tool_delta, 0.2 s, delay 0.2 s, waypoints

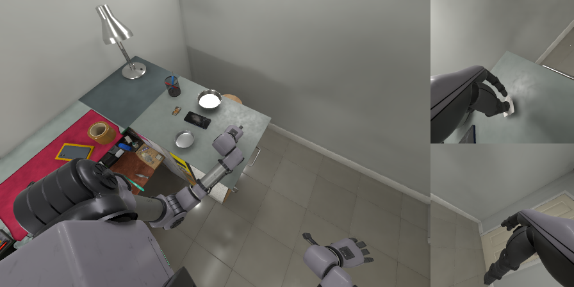R 520 750 -109, 51 84 -21, 82 -40 40, 96, tips 15 -12 123, 26 105 124, 5 106 125, -16 106 122, -40 102 103. L 96 722 376, -8 97 21, -64 12 -76, 36, tips 16 -38 124, 22 -63 125, 5 -114 124, -11 -40 66, -27 -38 59. Base. Camera 967, 0 90 44, 100 0 0

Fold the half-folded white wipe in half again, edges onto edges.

R500500500500501501500t500500500i500500500m500500500r500500500 L499502506500500500499t500500500i500500500r500500500l500500500 B500500500
